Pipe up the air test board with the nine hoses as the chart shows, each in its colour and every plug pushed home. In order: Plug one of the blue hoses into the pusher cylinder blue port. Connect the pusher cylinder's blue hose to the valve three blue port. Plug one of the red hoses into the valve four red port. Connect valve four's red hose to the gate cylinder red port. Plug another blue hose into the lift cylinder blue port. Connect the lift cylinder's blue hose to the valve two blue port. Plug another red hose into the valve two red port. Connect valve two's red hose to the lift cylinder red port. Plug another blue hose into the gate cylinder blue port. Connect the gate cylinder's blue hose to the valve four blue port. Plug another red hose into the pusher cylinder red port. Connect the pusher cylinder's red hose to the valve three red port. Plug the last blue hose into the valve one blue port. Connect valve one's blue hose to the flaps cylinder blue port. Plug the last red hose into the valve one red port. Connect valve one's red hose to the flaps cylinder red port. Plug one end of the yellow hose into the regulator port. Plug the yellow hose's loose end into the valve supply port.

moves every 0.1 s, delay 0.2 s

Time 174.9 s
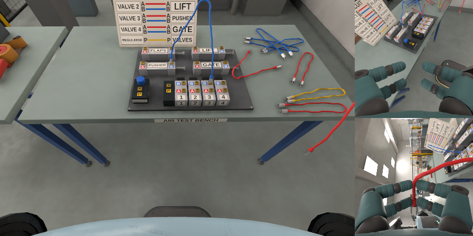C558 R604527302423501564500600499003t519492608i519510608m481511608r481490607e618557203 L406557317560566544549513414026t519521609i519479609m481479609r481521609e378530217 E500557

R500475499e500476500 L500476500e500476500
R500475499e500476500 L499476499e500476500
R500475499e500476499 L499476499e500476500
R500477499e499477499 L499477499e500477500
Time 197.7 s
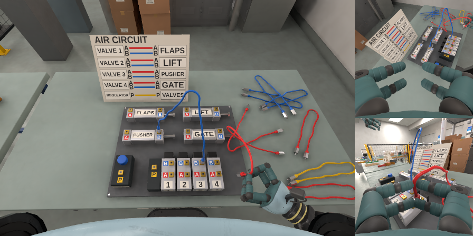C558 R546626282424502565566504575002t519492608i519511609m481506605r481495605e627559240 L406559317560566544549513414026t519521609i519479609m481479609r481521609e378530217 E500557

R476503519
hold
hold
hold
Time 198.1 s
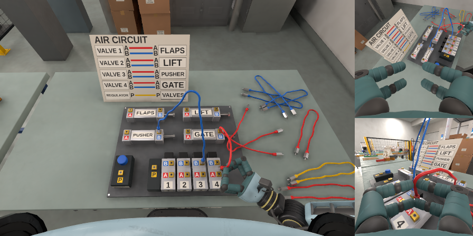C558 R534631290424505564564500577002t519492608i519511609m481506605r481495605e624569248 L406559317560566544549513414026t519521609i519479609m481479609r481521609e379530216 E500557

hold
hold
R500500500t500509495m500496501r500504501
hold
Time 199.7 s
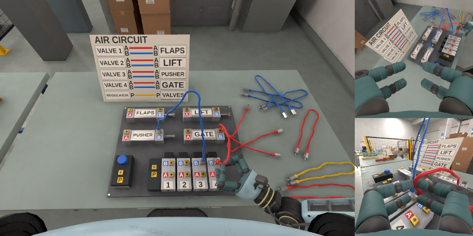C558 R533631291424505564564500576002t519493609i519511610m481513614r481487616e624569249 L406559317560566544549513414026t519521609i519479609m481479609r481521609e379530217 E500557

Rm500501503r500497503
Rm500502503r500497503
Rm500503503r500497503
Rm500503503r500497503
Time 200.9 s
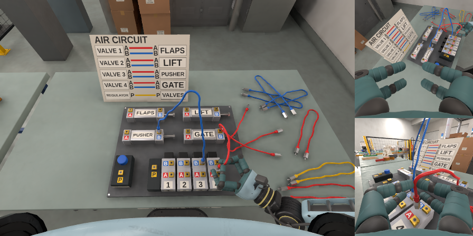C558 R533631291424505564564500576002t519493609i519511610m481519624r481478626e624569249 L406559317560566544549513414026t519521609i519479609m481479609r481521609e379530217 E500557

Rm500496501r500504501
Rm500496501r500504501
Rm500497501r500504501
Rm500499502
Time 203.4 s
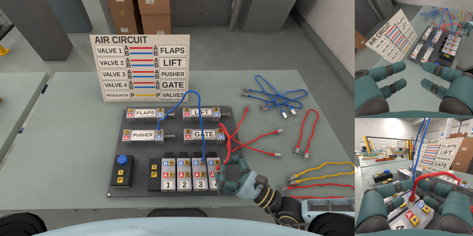C558 R533631291424505564564500576005t519492610i519513611m481525610r481474610e624569249 L406559317560566544549513414026t519521609i519479609m481479609r481521609e379530217 E500557

Rm500495500r500504500
Rm500495500r500505500
Rm500495500r500505500
Rm500495500r500505500
Rm500495500r500505500
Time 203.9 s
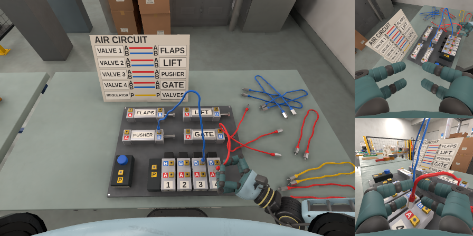C558 R533631291424505564564500576005t519492610i519513611m481520609r481480609e624569249 L406559317560566544549513414026t519521609i519479609m481479609r481521609e379530217 E500557

R500499499502500502500m500495500r500505500
R500498500503500504500m500495500r500505500
R500498500505500506500m500495500r500505500
R499497500506500508500m500495500r500505500
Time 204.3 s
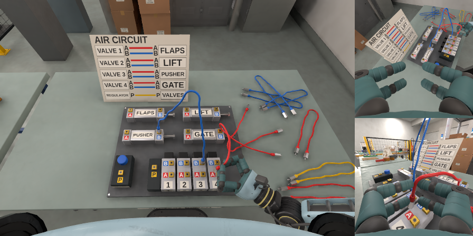C558 R533631291424504564564500576005t519492610i519513611m481514609r481486609e624570249 L406559317560566544549513414026t519521609i519479609m481479609r481521609e379530217 E500557

R499496500508500509500m500495500r500505500
R498496500508500510500m500495500r500505500
R499496501508500509500m500495500r500505500
R499496500507500508500t500502498i500495496m500498498r500502498
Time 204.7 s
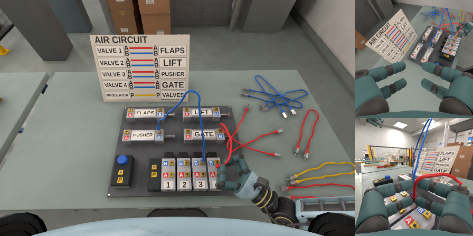C558 R533630292424492564564500577004t519492610i519513611m481509609r481491609e622573251 L406559317560566544549513414026t519521609i519479609m481479609r481521609e379530217 E500557

R499497500506500507500t500504497i500493495m500496496r500504496
R500498500504500505500
Rt500504498m500497498
R500499499
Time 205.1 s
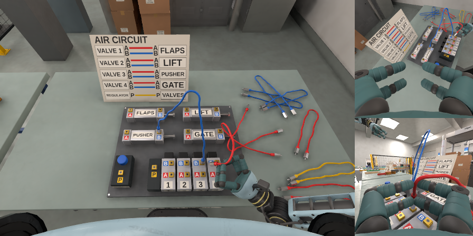C558 R532628292425479563564500577004t519493609i519512610m481506608r481493608e619578254 L406559317560566544549513414026t519521609i519479609m481479609r481521609e379530217 E500557

hold
hold
hold
hold
hold
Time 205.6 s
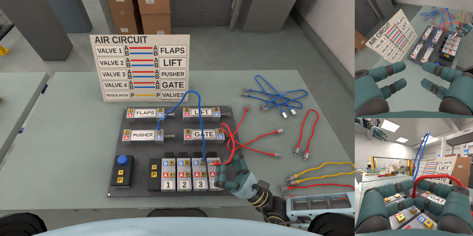C558 R532628292425478563564500577004t519493609i519512610m481506608r481494608e619579254 L406559317560566544549513414026t519521609i519479609m481479609r481521609e379530217 E500557

R501499499
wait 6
Rm500497500r500504500
Rm500496501r500504501
Rm500500503r500500503
Rm500501503r500499503
Rm500502503r500499503
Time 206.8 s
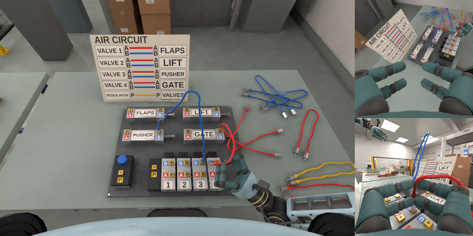C558 R532628292425478563564500577004t519493609i519512610m481506609r481494610e619579254 L406559317560566544549513414026t519521609i519479609m481479609r481521609e379530217 E500557

Rm500502503r500499503
Rm500502503r500498503
Rm500501503r500498503
Rm500501503r500498503
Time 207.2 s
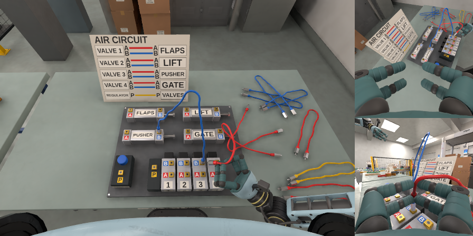C558 R532628292425478563564500577004t519493609i519512610m481508613r481492614e619579254 L406559317560566544549513414026t519521609i519479609m481479609r481521609e379530217 E500557

Rm500501503r500498503
Rm500502503r500498503
Rm500503503r500498503
Rm500504503r500497503
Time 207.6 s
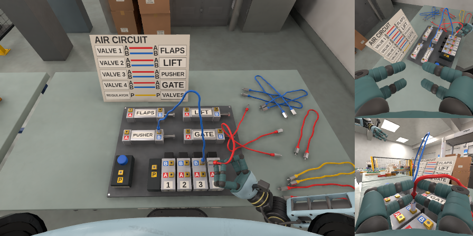C558 R532628292425478563564500577004t519493609i519512610m481510617r481490617e619579254 L406559317560566544549513414026t519521609i519479609m481479609r481521609e379530217 E500557

Rm500505503r500497503
Rm500505503r500497503
Rm500503503r500497503
Rr500497502
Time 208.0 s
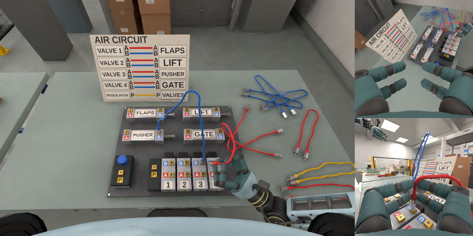C558 R532628292425478563564500577004t519493609i519512610m481514620r481487621e619579254 L406559317560566544549513414026t519521609i519479609m481479609r481521609e379530217 E500557

Rm500502502r500497502
Rm500502502r500497502
Rm500502502r500497502
R502500498498500498500m500502502r500497502
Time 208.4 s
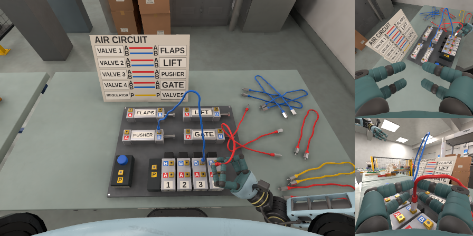C558 R532628292425478563564500577004t519493609i519512610m481517623r481483624e619579254 L406559317560566544549513414026t519521609i519479609m481479609r481521609e379530217 E500557

R504500497496500495500m500502502r500497502
R505500496495500493500m500502502r500497502
R505501495495500493500m500503502r500497502
R505503495494500493500m500503502r500497502
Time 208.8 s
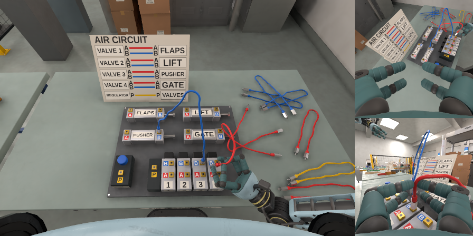C558 R533628291425482563564500577004t519493609i519512610m481520626r481480626e620577253 L406559317560566544549513414026t519521609i519479609m481479609r481521609e379530216 E500557

R505505496494500493500m500503502r500497502
R505506496494500493500m500503502r500497502
R506507496495500493500m500503502r500497502
R505508496495500493500m500503502r500497502
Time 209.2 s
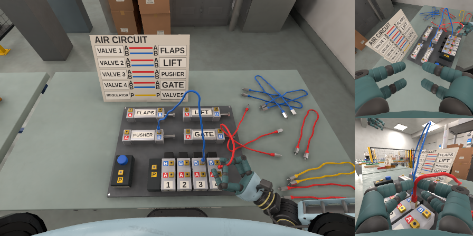C558 R535630290424493564564500577004t519493609i519512610m481523628r481476629e622573250 L406559317560566544549513414026t519521609i519479609m481479609r481521609e379530217 E500557

R505509497495500494500m500503502r500497502
R503506498496500496500
hold
Rm500501500
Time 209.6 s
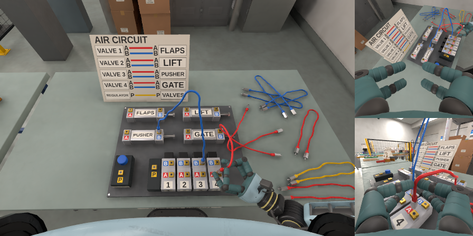C558 R536633289424503564564500576004t519493609i519512610m481527631r481472631e624570248 L406559317560566544549513414026t519521609i519479609m481479609r481521609e379530217 E500557

hold
hold
R501501498
R502502497
R502504497
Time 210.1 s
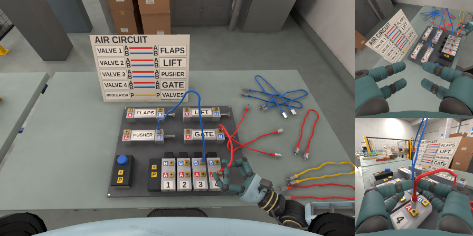C558 R536633289424505564564500576004t519493609i519512610m481528631r481471631e624569248 L406559317560566544549513414026t519521609i519479609m481479609r481521609e379530217 E500557

R501504498
R501505499
R501504500
R501504500
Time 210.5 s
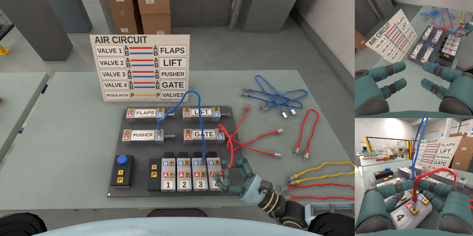C558 R537634289424505564564500577004t519493609i519512610m481528631r481471631e624570248 L406559317560566544549513414026t519521609i519479609m481479609r481521609e379530217 E500557

R500504499
R499503499
R498502500
R497501502
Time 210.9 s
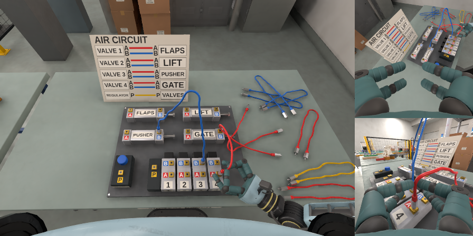C558 R537636289424505564564500577003t519493609i519512610m481528631r481471631e623571249 L406559317560566544549513414026t519521609i519479609m481479609r481521609e379530217 E500557

R496501504
R495501505
R494501505
R495501504
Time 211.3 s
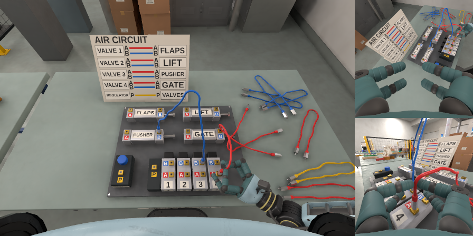C558 R536636290424505564564500576003t519493609i519512610m481528631r481471631e623572249 L406559317560566544549513414026t519521609i519479609m481479609r481521609e379530217 E500557

R495501503
hold
hold
hold
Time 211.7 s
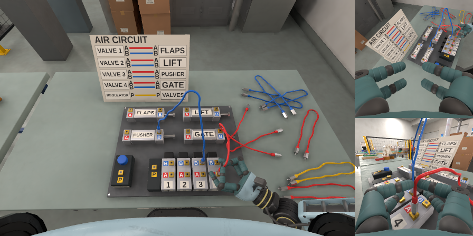C558 R534636291424505564564500576003t519493609i519512610m481528631r481471631e622573250 L406559317560566544549513414026t519521609i519479609m481479609r481521609e379530217 E500557

hold
R500501500502500502500t500500499i500499499m500510491r500490491
R500501500503500504500
R500501500504500505500m500508491r500492491
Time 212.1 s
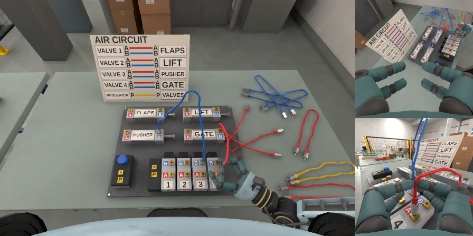C558 R534636291424505564564500576004t519493609i519512610m481529631r481471631e622573250 L406559317560566544549513414026t519521609i519479609m481479609r481521609e379530217 E500557

R500500500505500505500m500500492r500500492
R500500500504500505500m500496493r500504493
R500500500503500504500t500500501m500494494r500506494
Rm500493494r500506494
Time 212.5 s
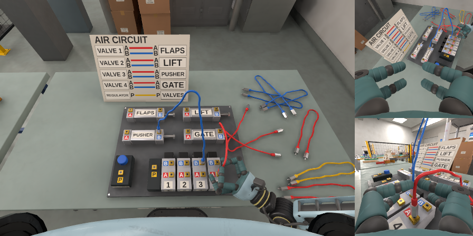C558 R533636292424497564564500577005t519492609i519513611m481536620r481464620e621575252 L406559317560566544549513414026t519521609i519479609m481479609r481521609e379530217 E500557

Rm500494495r500505495
Rm500496496r500504496
R501500499501500500500m500497497r500503497
Rm500498497r500503497
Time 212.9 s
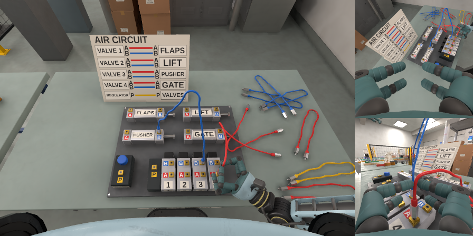C558 R533636292424494564564500577005t519492609i519513611m481528613r481471613e620577252 L406559317560566544549513414026t519521609i519479609m481479609r481521609e379530217 E500557

Rm500497498
Rm500497498r500503498
Rm500496500r500504499
Rm500495499r500504499
Rm500495500r500505500
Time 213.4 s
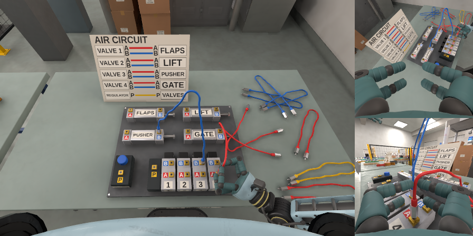C558 R533636292423494564564500577005t519492610i519513611m481524609r481475610e620577252 L406559317560566544549513414026t519521609i519479609m481479609r481521609e379530217 E500557

R500500499499500500500m500495500r500505500
R501500499498500498500m500495500r500505500
Rm500495500r500505500
R501500499499500498500m500495500r500505500
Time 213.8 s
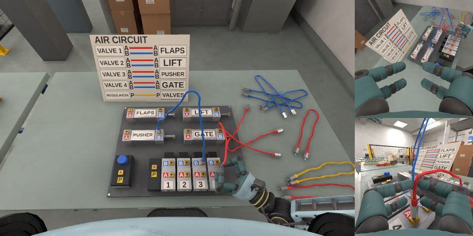C558 R533636292423495564564500577005t519492610i519513611m481518609r481481609e620577252 L406559317560566544549513414026t519521609i519479609m481479609r481521609e379530217 E500557

Rm500495500r500505500
Rm500495500r500505500
R500500499m500495500r500505500
Rt500501499i500497498m500499499r500501499
